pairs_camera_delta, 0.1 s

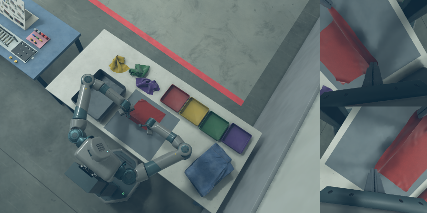R -85 216 2141, -5 34 94, 11 -93 34, 1. L -287 75 2182, -5 34 94, -89 41 -19, 1. Base. Camera 2976, 5 -34 -94

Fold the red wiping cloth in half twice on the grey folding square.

R: position x=+1 y=-3 z=-2 rotation rx=-0.1 ry=+0.3 rz=+1.0 grip=+1 | L: position x=+1 y=-2 z=-1 rotation rx=+0.0 ry=-0.4 rz=-0.9 grip=+1 | base forward=+0 left=+0 turn_left=+0.0
